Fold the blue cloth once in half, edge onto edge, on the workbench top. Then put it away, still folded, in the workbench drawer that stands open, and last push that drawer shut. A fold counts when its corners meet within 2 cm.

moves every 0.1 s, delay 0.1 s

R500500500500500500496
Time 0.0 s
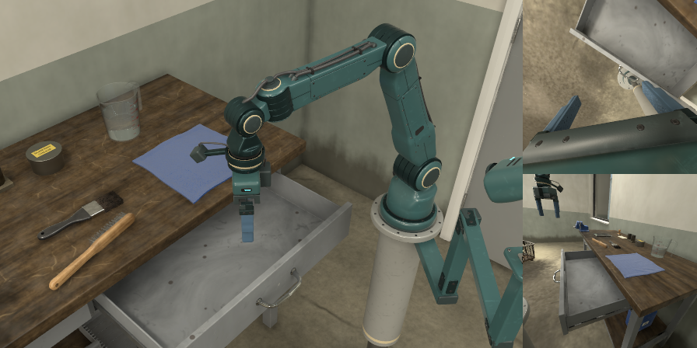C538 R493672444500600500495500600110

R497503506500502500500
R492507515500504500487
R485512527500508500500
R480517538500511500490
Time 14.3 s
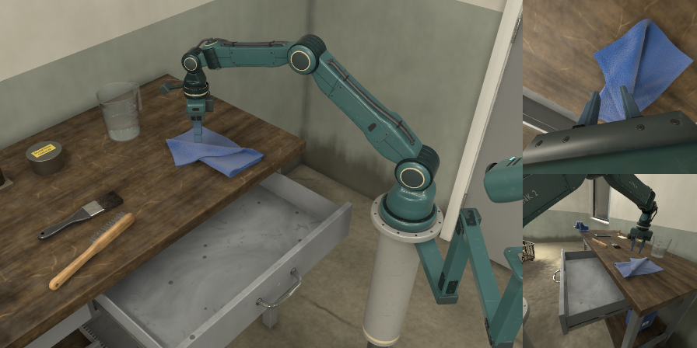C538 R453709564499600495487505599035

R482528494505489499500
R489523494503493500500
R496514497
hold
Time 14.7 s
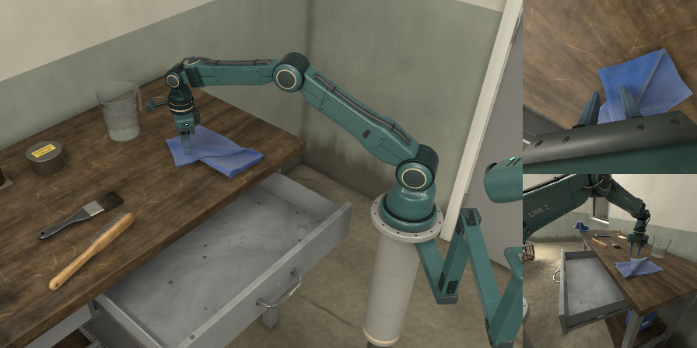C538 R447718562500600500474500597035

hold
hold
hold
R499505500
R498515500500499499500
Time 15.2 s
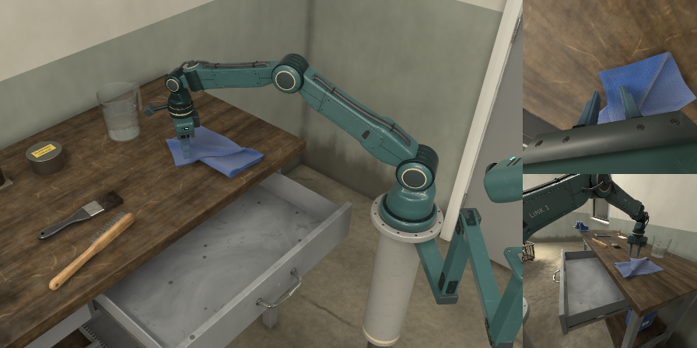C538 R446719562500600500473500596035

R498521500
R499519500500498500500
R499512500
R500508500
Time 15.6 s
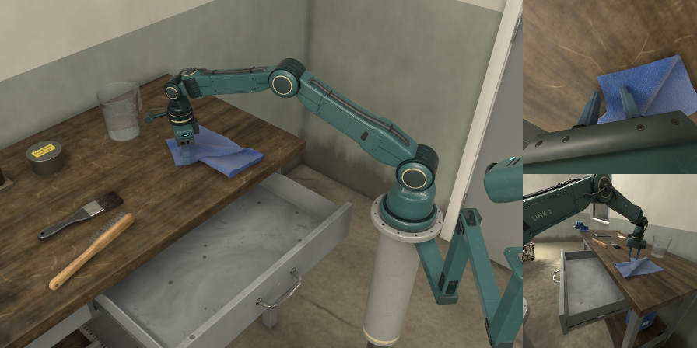C538 R446726562500600500471500596035

R500505500
R500505500
R500504501500500499491
R499504503
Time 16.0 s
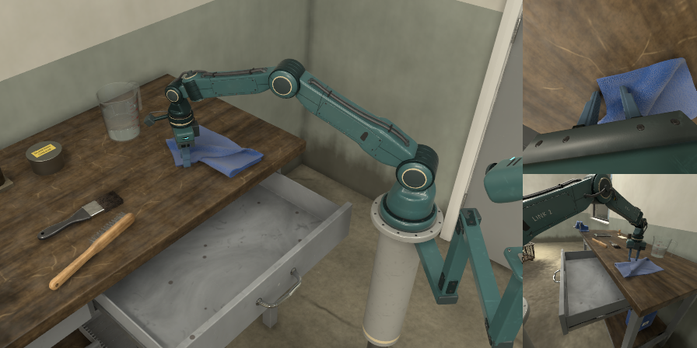C538 R446727562500600500471500596035

R499504505500500500482
R499504506500500500500
R499504506500500500478
R499504505
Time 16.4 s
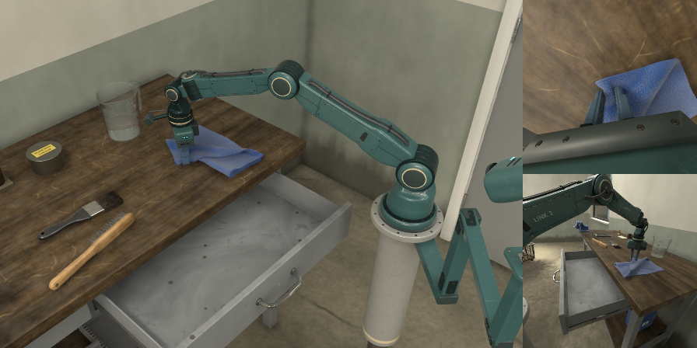C538 R445727563500600501471499596017

R500504504499500499495
R500504504499500499495
hold
hold
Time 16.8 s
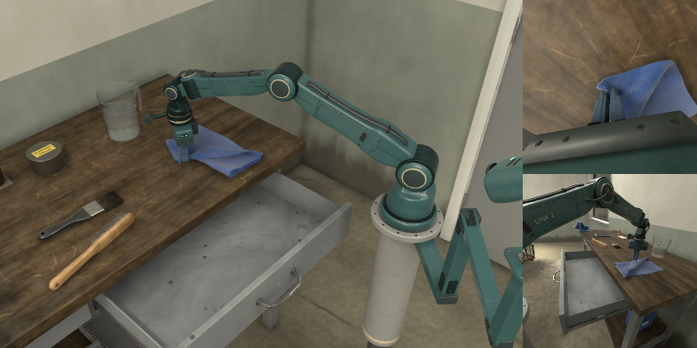C538 R445727565500600500471500596005

hold
hold
R501492503499503501500
R503483507498506502500
R505476512496512503500
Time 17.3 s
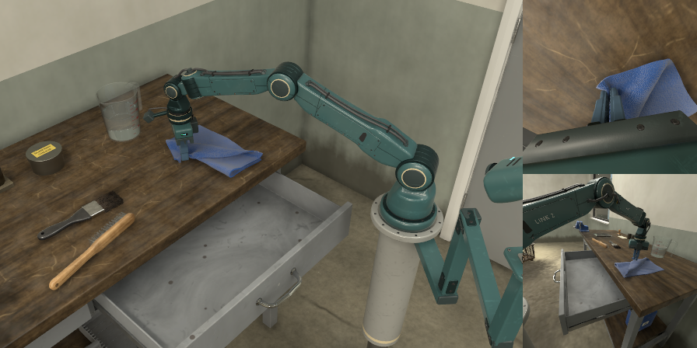C538 R445725566500600500473500596005

R507476515494516504500
R508478517493518505500
R509481517493518506500
R509484516494518506500
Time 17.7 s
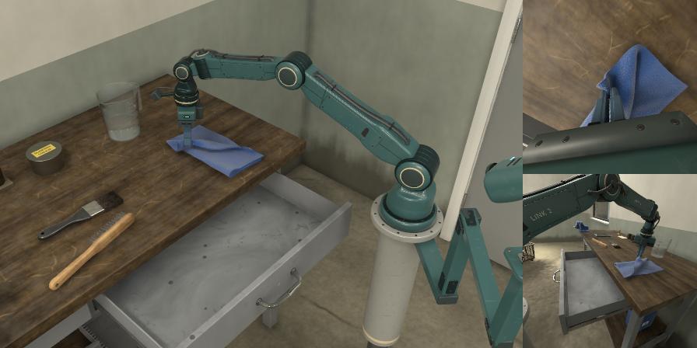C538 R448717571493600493493507600005

R508485516494519505500
R508488517493519505500
R507491518493519505500
R506496519493519506500
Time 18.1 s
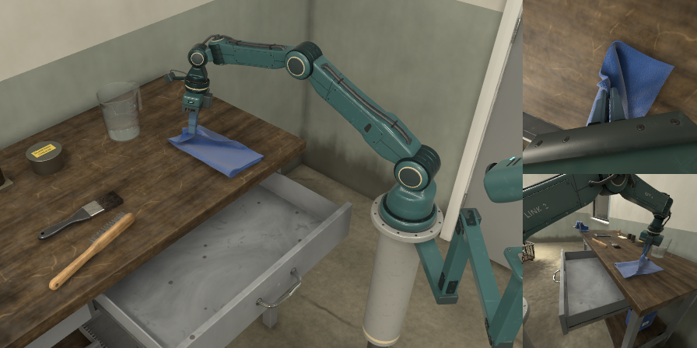C538 R451711579482598487520517597005

R504501519493518506500
R503506520493518506500
R502511520493518505500
R501515521494519505500
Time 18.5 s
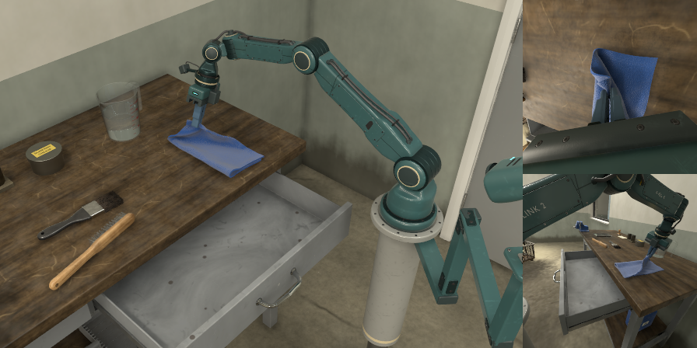C538 R452712585472595484539526589005

R501516522494518505500
R500513518495515505500
R500510512496511503500
R500505506
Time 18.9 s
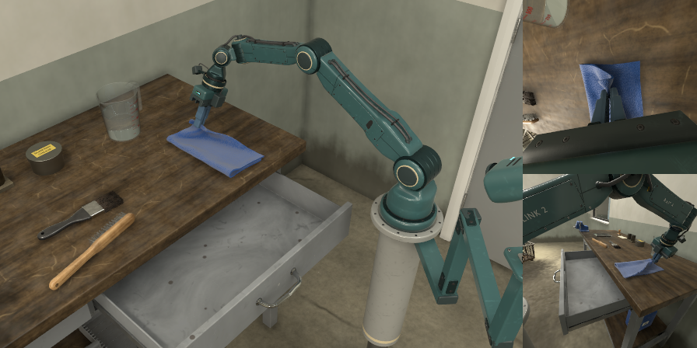C538 R453718593462591484556536575004

R500502503500502500490
hold
R500500500
hold
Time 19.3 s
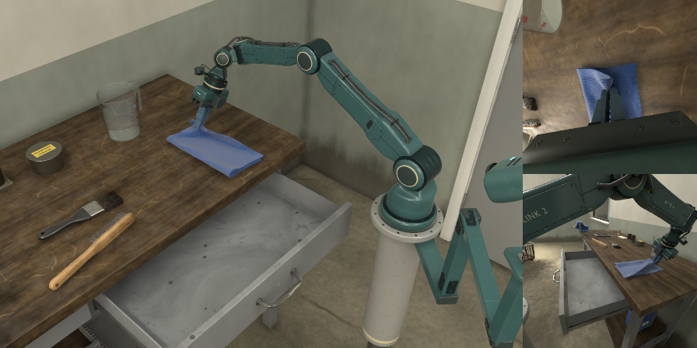C538 R453718594462591485557536574004

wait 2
R501505505499502501500
R502511511498504502500
R502515514498505502500
R502513513499504501517
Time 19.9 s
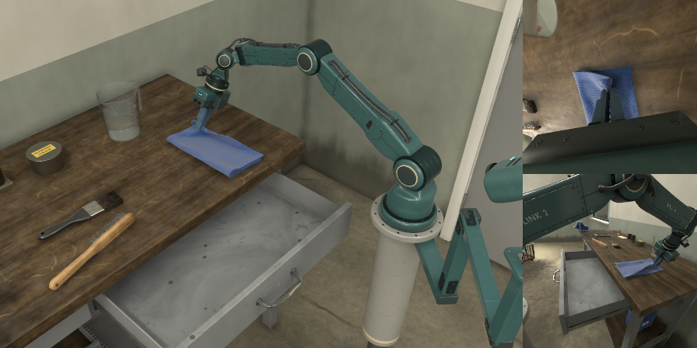C538 R453721597460590485559538571004

R501509509
hold
hold
hold
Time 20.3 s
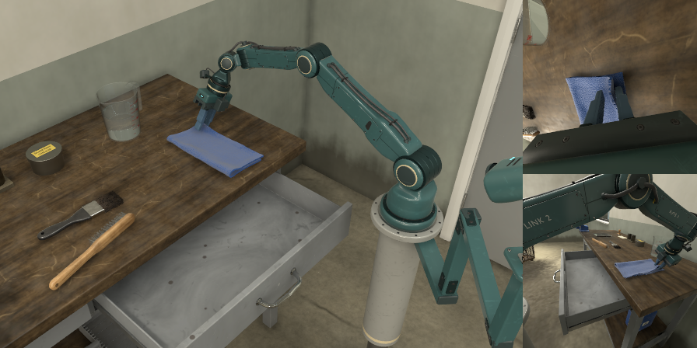C538 R453724599459590485560539570021

hold
R500500500
R501501502503500499500
R502501505507500497497
R502501509512501494497
R503501513516501491496
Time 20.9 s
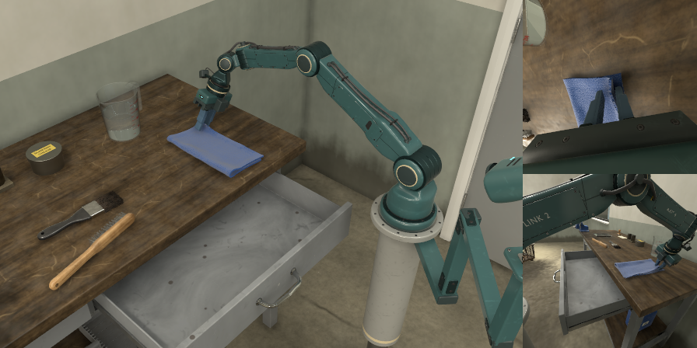C538 R454724601463592493562531572018

R504502516518501490500
R506499519518500490503
R506488520516497491500
R506476517513492492508
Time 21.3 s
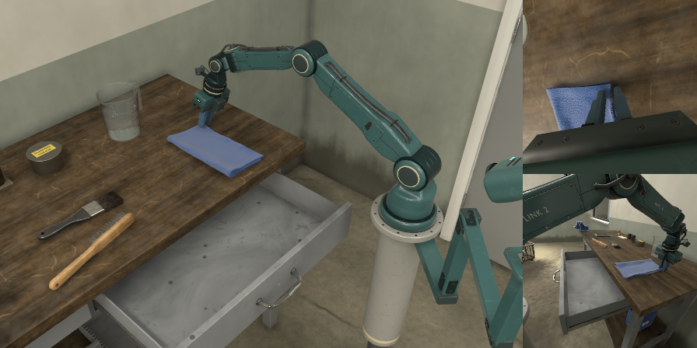C538 R456723608475596514563506577020

R505467507509487493500
R506466495505482494503
R508474484502480495500
R511484479501480496503
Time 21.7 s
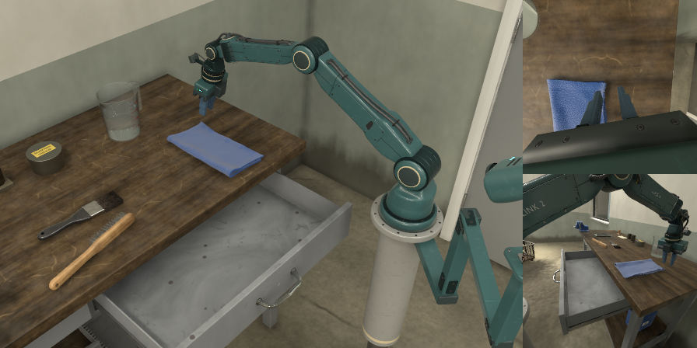C538 R458711607479596517546494589028

R513493473501480496500
R514497472501480496503
R515499470501480495500
R515499471501480495500
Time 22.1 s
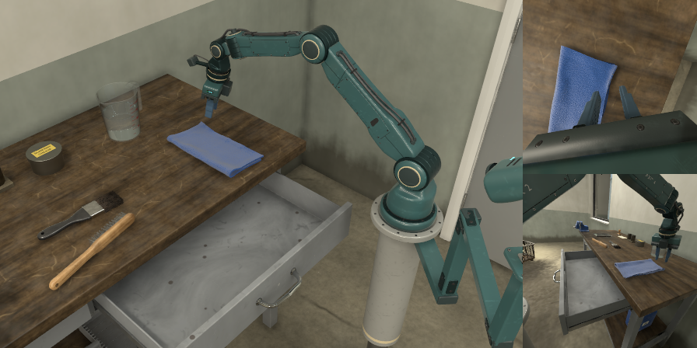C538 R464709597480597513520491598034

R514499471501480495500
R515499471501480495505
R515499471501480496500
R515499471501480496503
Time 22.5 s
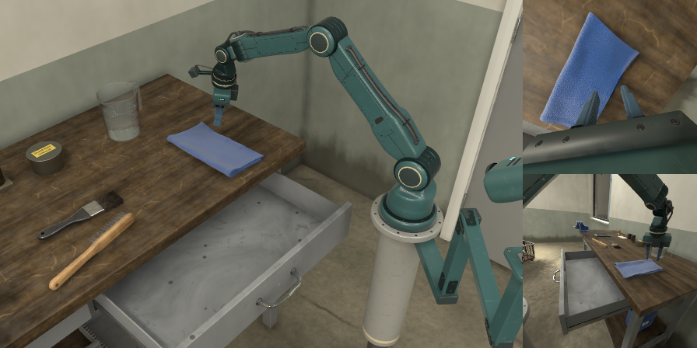C538 R469709585483598510492489599039

R515499471501480495500
R515499471501480495500
R515499471501480495500
R515499472501481496505
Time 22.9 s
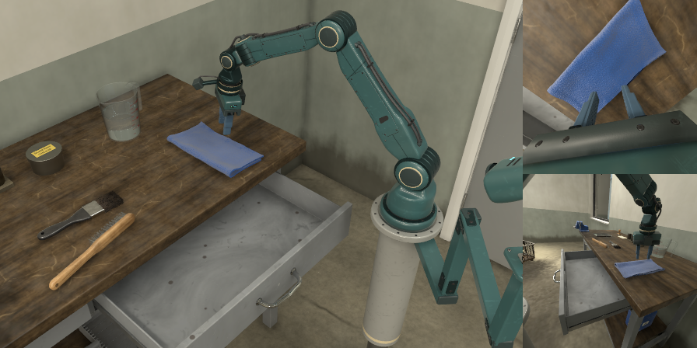C538 R474708576486599507469489594042

R515499471501480496500
R515499471501480495503
R515499471501480495500
R514499472501481495500
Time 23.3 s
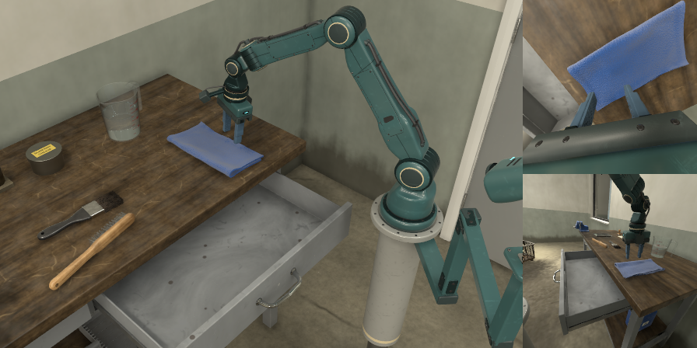C538 R481708563491599506441490580050

R512499478501484496500
R509499484500488497500
R505500492500494499500
hold
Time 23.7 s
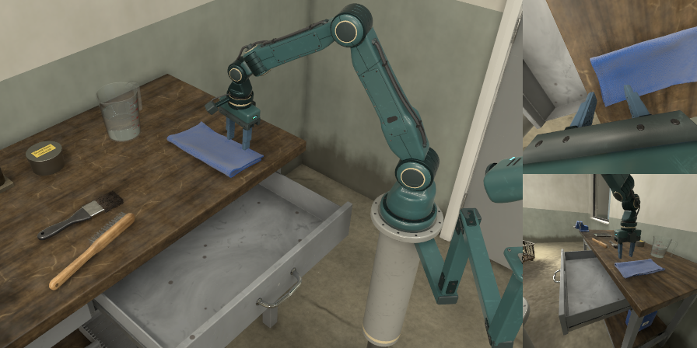C538 R484708556494600505428492569050

hold
hold
R500508501
R502523502500499499500
R503535504500498499500
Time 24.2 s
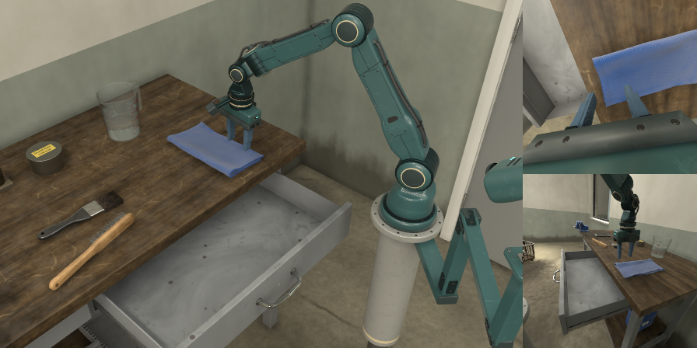C538 R484709556494600505428492569050

R504539504
R503533504500499500500
R502526502500499500500
R501516502
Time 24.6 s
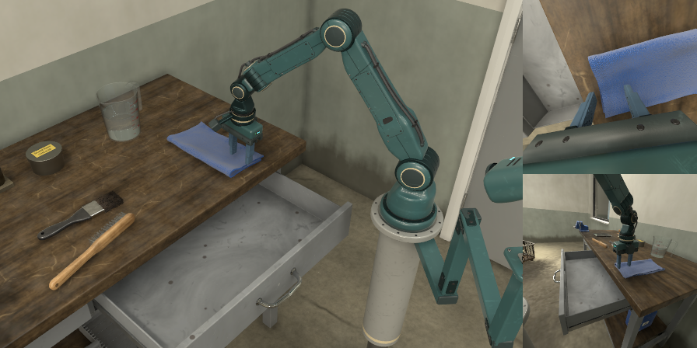C538 R486722558494600505427492568050

R500509501
R500505500
R500504500
R499503501500500500491
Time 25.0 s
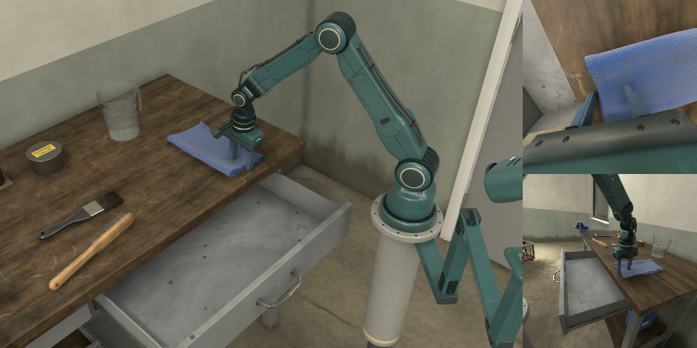C538 R486726558494600505426492567050

R498503502
R496502504500500499481
R496502504
R496503504500500499490
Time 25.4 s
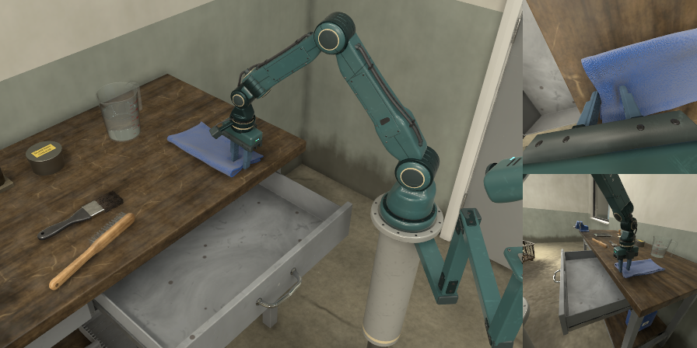C538 R485727559494600506426491567031

R495503505
R496503505499500500490
R495503505
R496503504500500500494
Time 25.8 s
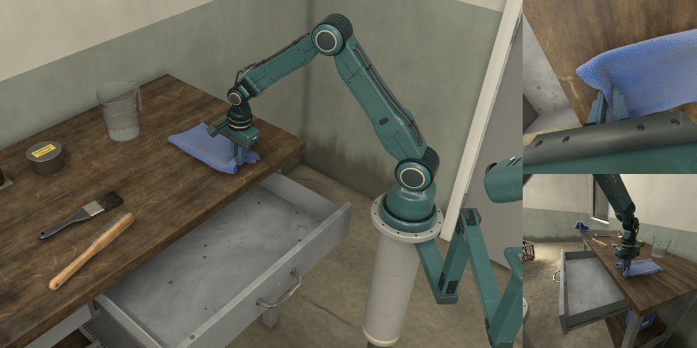C538 R483726561494600506426492567013

R497503503500500499494
R498504502
R499503501
hold
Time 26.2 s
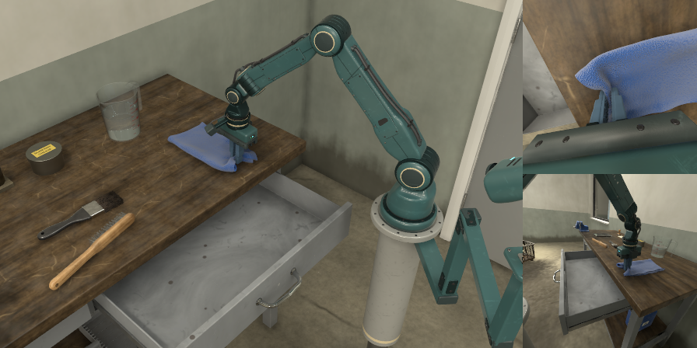C538 R482726562495600505426492567008

hold
R500490500
R500478500500501501500
R502461498501504502500
R505450496501508504500
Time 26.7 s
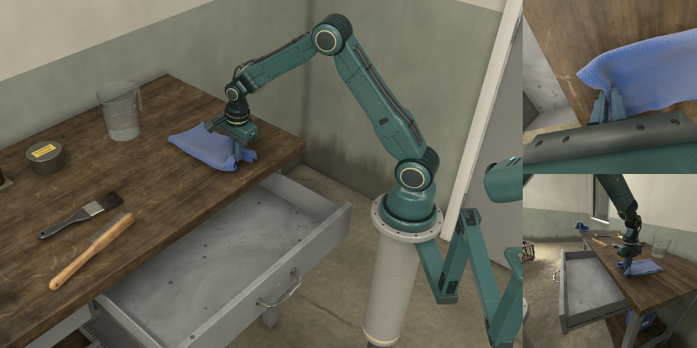C538 R482721562494600505427492567008

R507442493501512505500
R509443492501514506500
R511444489501517507500
R513446488501518507500
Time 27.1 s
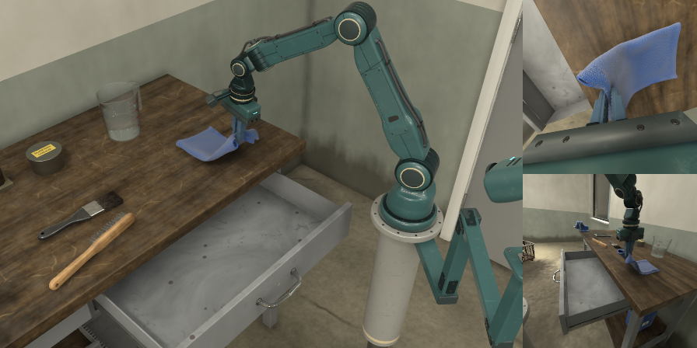C538 R485700559488599508439486578008

R515452487500519506500
R517458485499520505500
R518465484497520505500
R518469483497520505500
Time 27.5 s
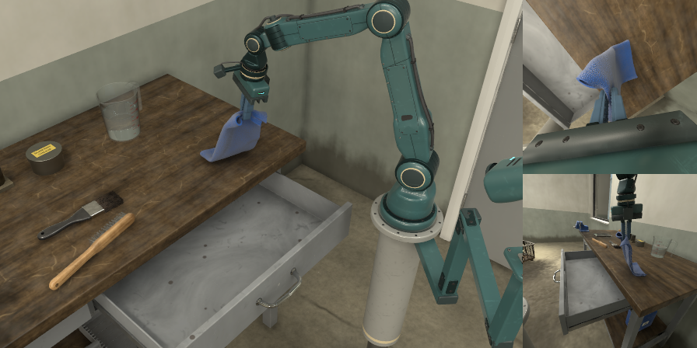C538 R490683554483598512459482590008

R518475484496520504500
R518480483496520503500
R519486484496520502500
R519492485496521501500
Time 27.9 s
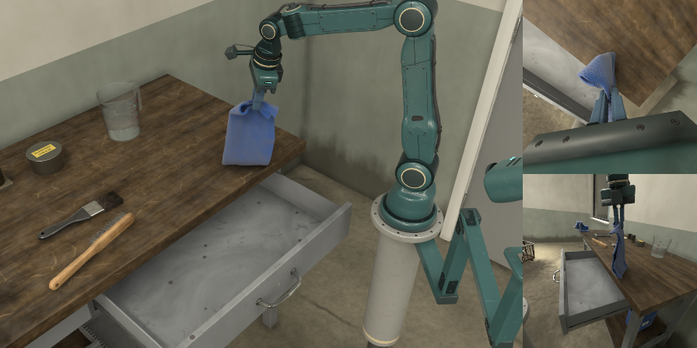C538 R498672547480597512489485598008

R518498487495521500500
R517503488495521499500
R517508488495520498500
R517513489495520496500
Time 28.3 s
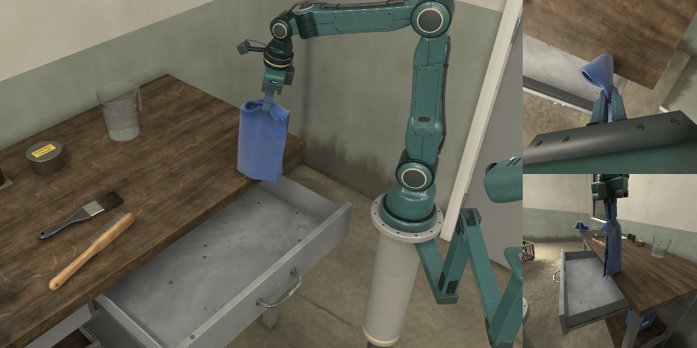C538 R505671542484598511517491598008

R517516490495520496500
R516519490494520496500
R516521490494520496500
R516522490494520495500
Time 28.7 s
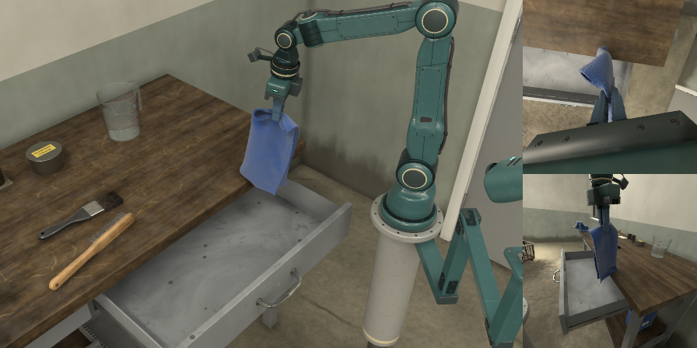C538 R510677538491599508539496592007

R515526490495520495500
R514532489495519496500
R508540488496514497500
R501544489497509498500
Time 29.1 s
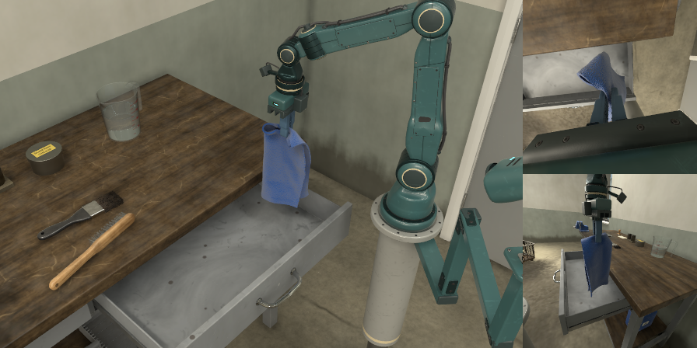C538 R517689534498600502563499577007

R497538491
R496528494
R498514497
hold
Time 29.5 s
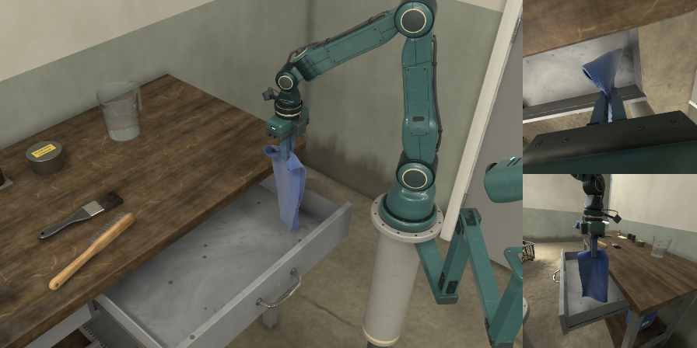C538 R516702531500600500567500574007

hold
hold
R500500500
hold
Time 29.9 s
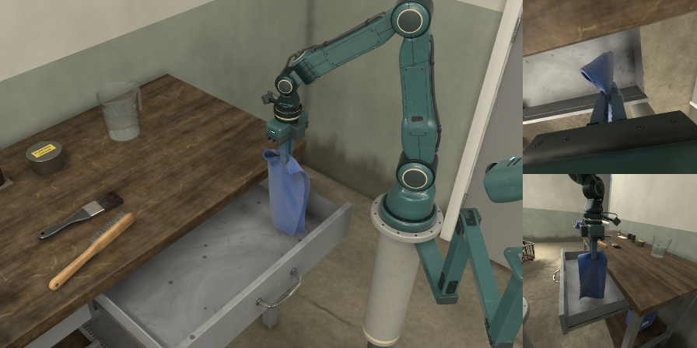C538 R516703531500600500567500574007

R500500500500501500500
hold
R499502499
R494508494
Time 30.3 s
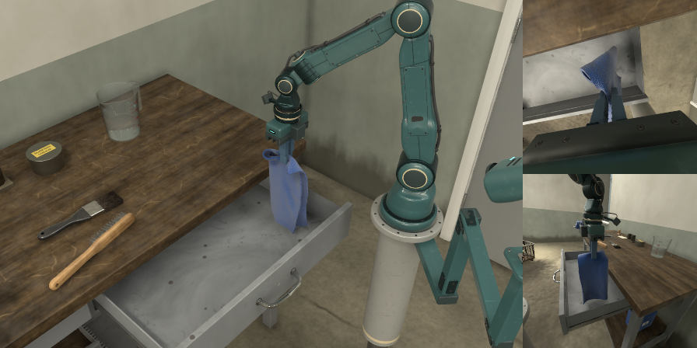C538 R516703531500600500568500574007

R489515487
R483522480
R478528475
R475532472
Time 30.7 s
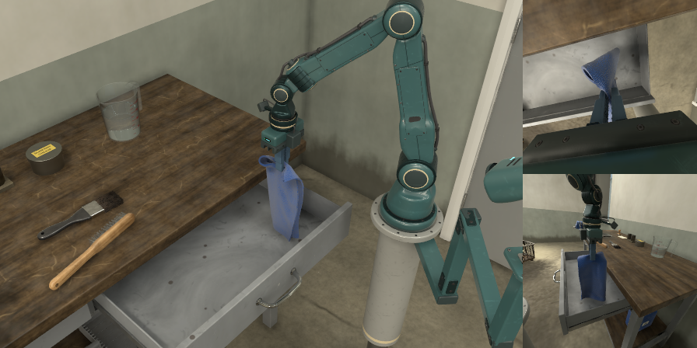C538 R512708526500600500568500574007

R474533471499500500500
R473535470
R473536470
R473537470
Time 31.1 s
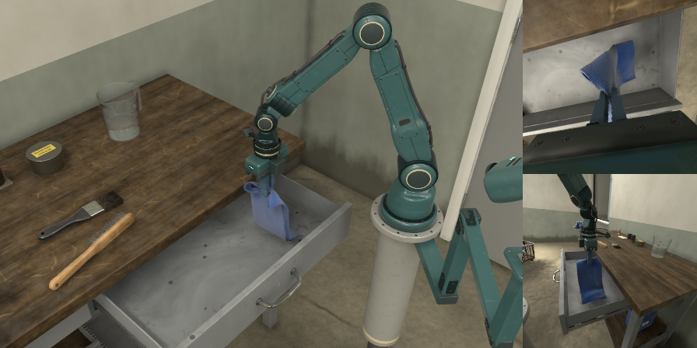C538 R501723514501600500567500574007

R472537470
R472537469
R472536469
R472536469
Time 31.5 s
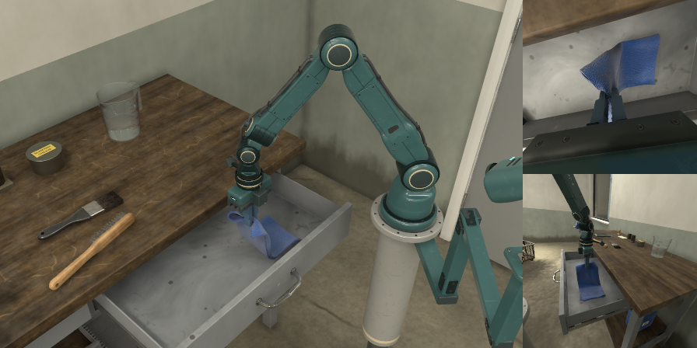C538 R491735504501600500567500574007

R472536470
R473537470
R473536470
R475533472
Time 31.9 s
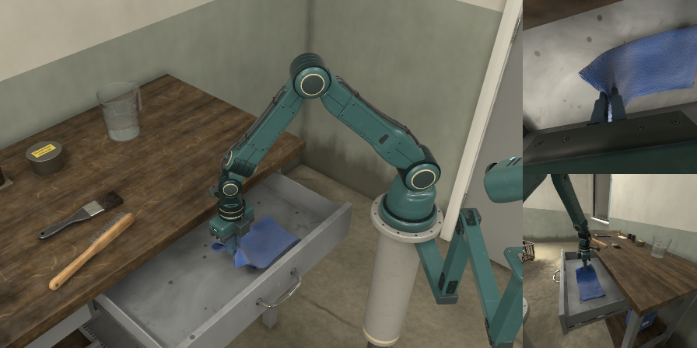C538 R479752490501600500567500574007

R479528476
R485521483
R491513490500500501528
hold
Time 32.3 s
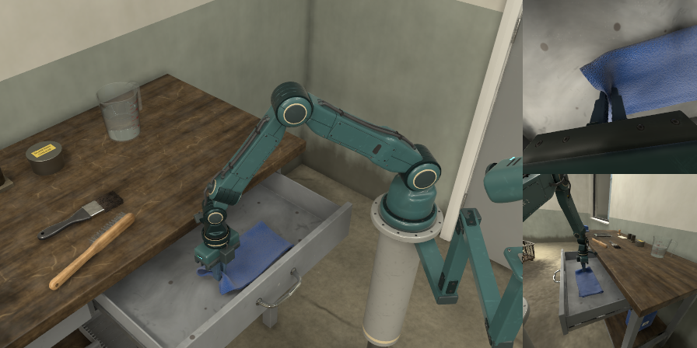C538 R472762482500600500567500574007

hold
R499499500
hold
hold
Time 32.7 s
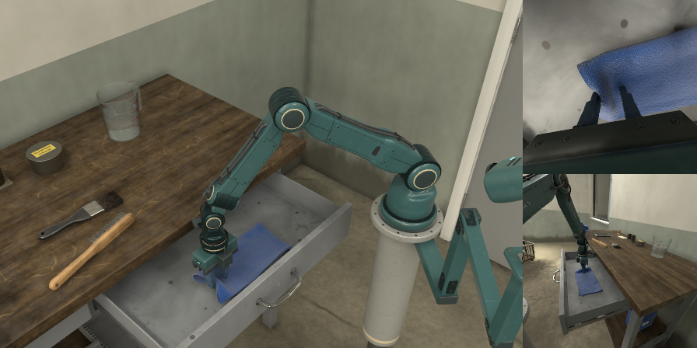C538 R471762481500600500567500574035

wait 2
R499491499
R499481497500499500496
R503467497
R511457498500499499489
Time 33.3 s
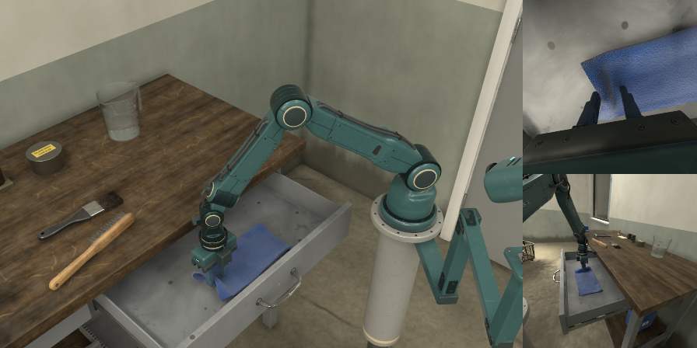C538 R471759481500600500567500574035

R520451502
R527450504500500500483
R530451506
R530453506500500500497
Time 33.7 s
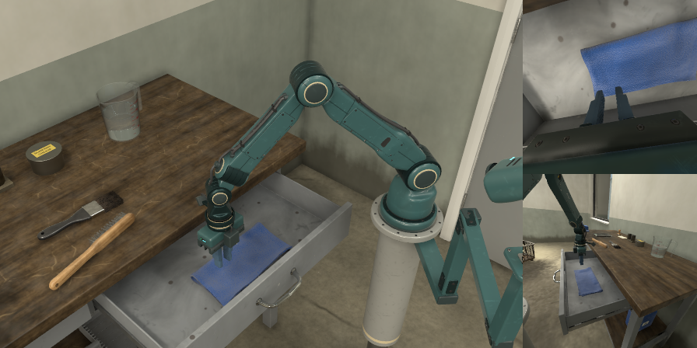C538 R479739481500600500567500575018

R525462505500500499500
R518473503
R509486502
hold
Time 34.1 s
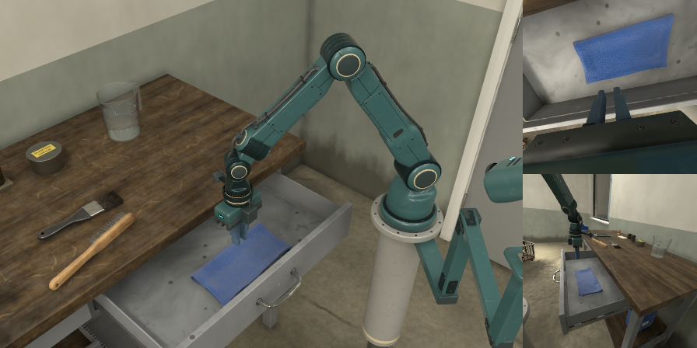C538 R488725483500600500567500575015

hold
R500500500
hold
R501500494501500501497
R503501485502500502497
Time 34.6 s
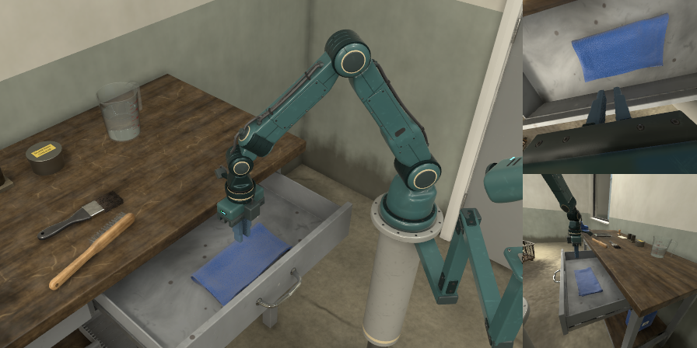C538 R488725483500600500567500575015

R507503472503500503500
R510504461504500505500
R512505453505500506496
R513505450506500507500
